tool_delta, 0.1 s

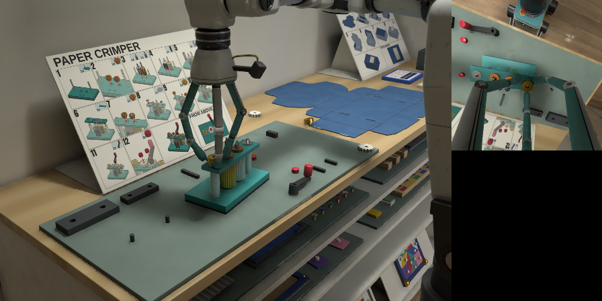R -23 376 828, 0 100 -2, -78 -2 -62, 34, tips 0 -23 200, 21 12 200, -20 12 199. Base. Camera 485, 0 40 92, 100 1 0

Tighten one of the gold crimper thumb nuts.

R500500500500500499501t500499500i500500499m500501500 B500500500
